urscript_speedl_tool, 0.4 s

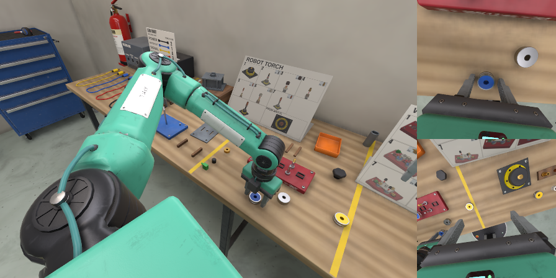R 486 341 228, 0 100 0, 64 0 -77, 110. L 155 559 359, -1 100 0, 69 1 -73, 54. Base. Head 50 40. Camera 574, 0 65 76, 100 0 0

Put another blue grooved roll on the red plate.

speedl(in_tool([0.000, 0.000, 0.000, 0.00, 0.00, 0.00]), a=5) # right
rq_move(0) # right
speedl(in_tool([0.000, 0.000, 0.001, 0.00, -0.01, 0.00]), a=5) # left
rq_move(189) # left
set_base([0.000, 0.000, 0.000])
set_head([0.00, 0.00])
